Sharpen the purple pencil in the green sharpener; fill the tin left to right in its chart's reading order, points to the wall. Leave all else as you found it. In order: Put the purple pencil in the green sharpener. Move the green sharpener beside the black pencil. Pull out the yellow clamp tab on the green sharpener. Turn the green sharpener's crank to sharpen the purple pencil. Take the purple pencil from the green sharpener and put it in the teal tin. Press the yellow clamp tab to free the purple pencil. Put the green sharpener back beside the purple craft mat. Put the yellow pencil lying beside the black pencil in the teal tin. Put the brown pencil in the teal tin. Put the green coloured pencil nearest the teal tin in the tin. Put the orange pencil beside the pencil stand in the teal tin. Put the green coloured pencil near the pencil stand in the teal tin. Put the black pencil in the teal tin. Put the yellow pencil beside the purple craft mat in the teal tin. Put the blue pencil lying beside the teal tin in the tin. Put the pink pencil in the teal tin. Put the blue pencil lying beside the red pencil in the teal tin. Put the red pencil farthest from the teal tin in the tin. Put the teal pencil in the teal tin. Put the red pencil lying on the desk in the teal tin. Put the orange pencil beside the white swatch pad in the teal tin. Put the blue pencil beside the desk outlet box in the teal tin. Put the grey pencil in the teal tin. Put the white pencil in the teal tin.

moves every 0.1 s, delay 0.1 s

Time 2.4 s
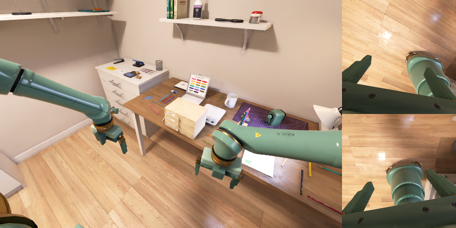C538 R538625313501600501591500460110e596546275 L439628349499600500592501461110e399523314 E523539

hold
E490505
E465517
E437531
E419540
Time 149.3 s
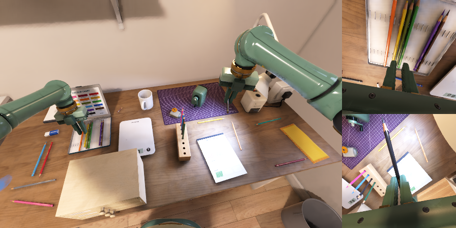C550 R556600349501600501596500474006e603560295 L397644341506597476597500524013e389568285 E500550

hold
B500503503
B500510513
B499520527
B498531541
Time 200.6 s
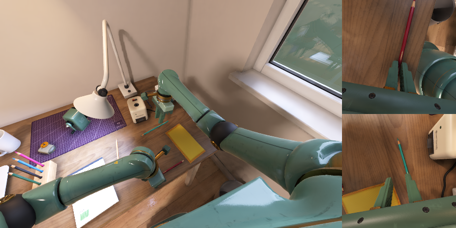C550 R486640356478596485448501585026e542596309 L490658297520597512552500415007e415595257 E478550

R499516506
hold
hold
hold
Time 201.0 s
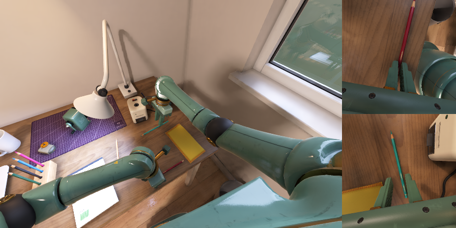C550 R485648359479597486445500583026e540594310 L490658297520597512552500415007e415595257 E478550

R500500500500500500500
R500502500
R498510501500499500500
R498520502
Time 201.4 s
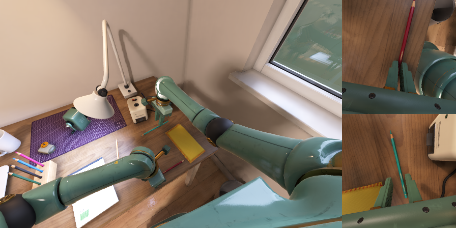C550 R485648359479597486445500583026e540594310 L490658297520597512552500415007e415595257 E478550

R498522502
R499519502
R500511501
R501505500
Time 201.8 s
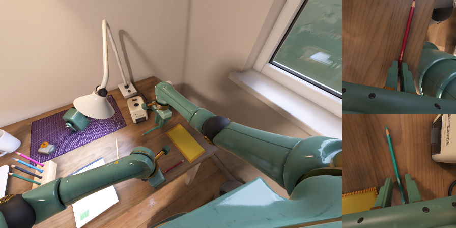C550 R484657360480597486444500583026e537592311 L490658297520597512552500415007e415595257 E478550

hold
R500500499
R500499499500499500474
hold
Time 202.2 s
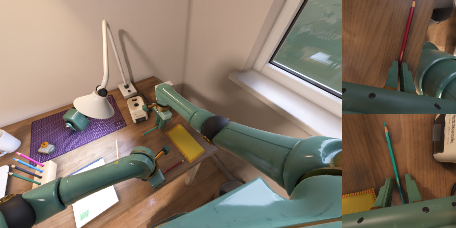C550 R484659360479597486444500583026e536592310 L490658297520597512552500415007e415595257 E478550

hold
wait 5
R501499500
hold
hold
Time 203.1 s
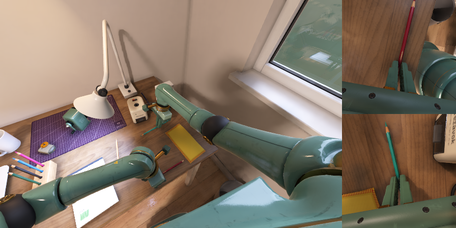C550 R485658360480597486443500582006e536592311 L490658297520597512552500415007e415595257 E478550

hold
R503482500 L498482500
R508464499 L496464501
R525461494 L491453503
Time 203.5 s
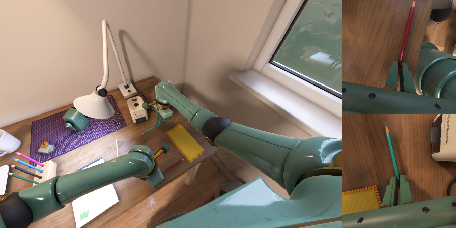C550 R486653360479597486444500583006e538593310 L489653297520597513552500415007e414594257 E478550

R541466489499500500500 L485448506
R553478486 L479447509
R556487483 L474449511e477469508
R550482474 L471450513e477468505
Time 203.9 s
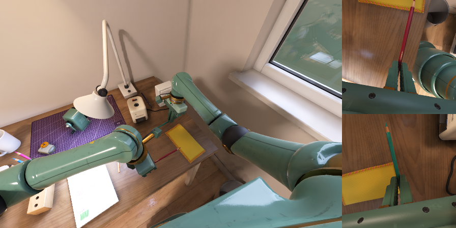C550 R504641356479597487444499583006e553600306 L482631300520597513552501415007e406583263 E478550

R541472465e558499490 L469451514
R529466459e562484500 L469453513
R520463456 L469455513
R514462454 L472460512
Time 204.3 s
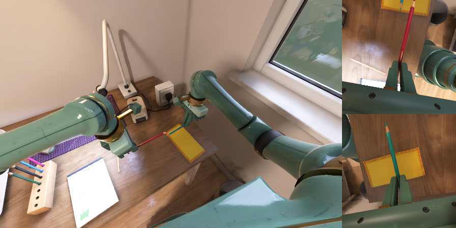C550 R519628340479597488444498583006e578600302 L469610306520597513552501415007e396569264 E478550

R511462454 L477467510
R509465458 L486481506
R507470466e520478506
R504482480
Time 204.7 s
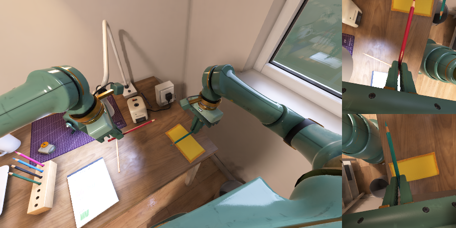C550 R524613322479597487444499583006e595588305 L461599310520597512552500415007e391558263 E478550

hold
hold
hold
hold
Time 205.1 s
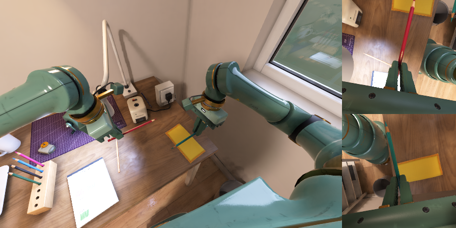C550 R525610319480597486444500583006e598585305 L461599310520597512552500415007e391558263 E478550

B500503501
B501508503
B502514504
B502521506
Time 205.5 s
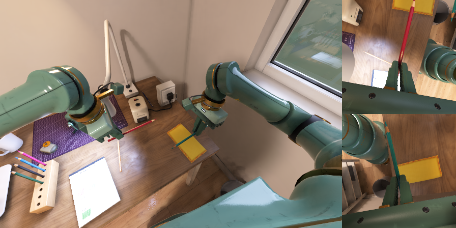C550 R524610319479597486444500583006e598585305 L460599310519597512552500415007e391558263 E478550

B503527508
B504532509
B504537511
B504542513
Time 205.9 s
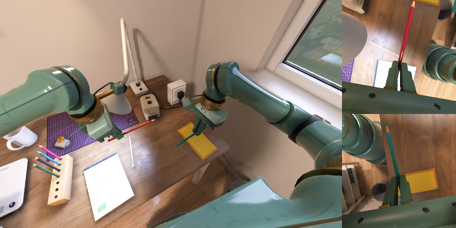C550 R524610319479597486444500583006e600585306 L461599310520597512552500415007e392558264 E478550

B505547514
B505552515
B505555516
B506559517
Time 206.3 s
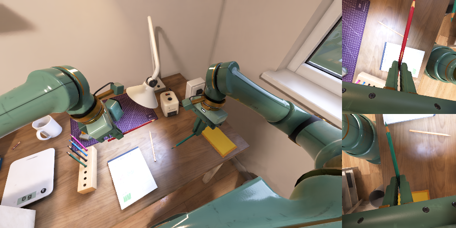C550 R524610319479597486444500583006e601585306 L461599310520597512552500415007e394558264 E478550

B506562518
B506565519
B507566520
B507568520
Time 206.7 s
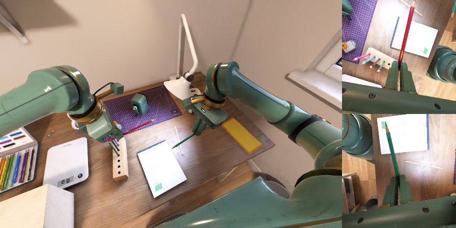C550 R524610319479597486444500583006e602585306 L461599310520597512552500415007e394558265 E478550

B506569520
B506570521
B507569521
B507569520
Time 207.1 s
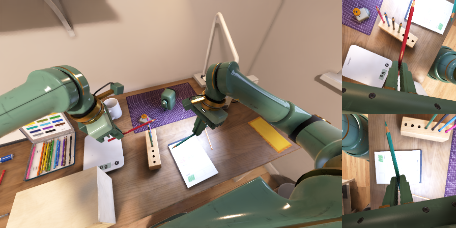C550 R524610319479597486444500583006e602585306 L461599310520597512552500415007e395558265 E478550

B506567520
B506565519
B506563518
B506561518
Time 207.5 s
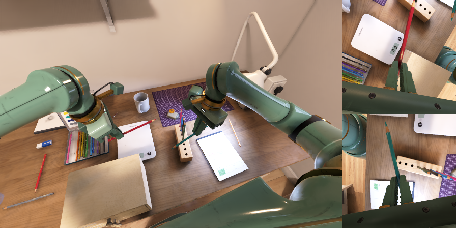C550 R524610319480597486444500583006e602585306 L461599310520597512552500415007e394558265 E478550

B506558517
B506553516
B505549515
B504545513
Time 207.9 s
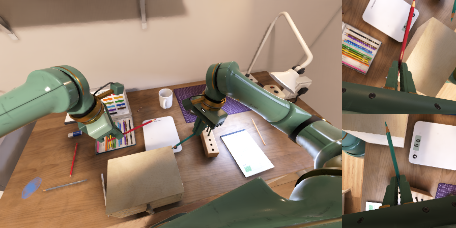C550 R525610319480597486444500583006e601585306 L461599310520597512552500415007e394558264 E478550

L501499499 B504541512
B504535510
B503529509
B503523507
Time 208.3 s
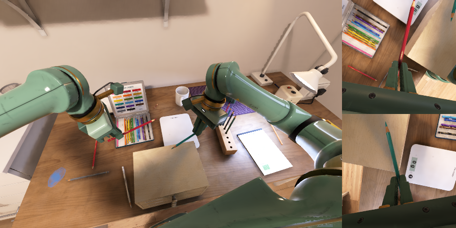C550 R525610319480597486444500583006e600585306 L461599310520597512552500415007e393558264 E478550

B502518505
B501512503
B501506502
hold
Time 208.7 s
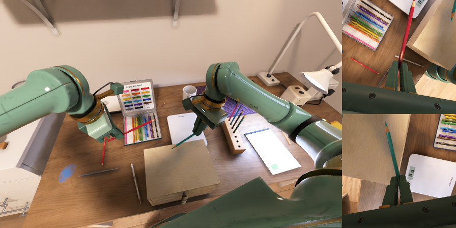C550 R525610319480597486444500583006e598585306 L461599310520597512552500415007e391558263 E478550

hold
hold
hold
hold
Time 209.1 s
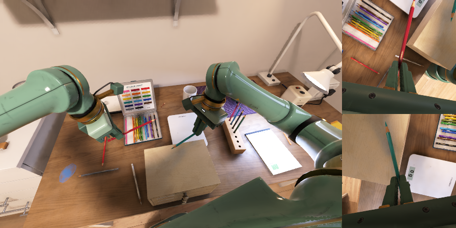C550 R524610319479597486444500583006e597585306 L461599310520597512552500415007e391558263 E478550

hold
L496513510500492500500
L492527521500483500500
L489535528500475500500
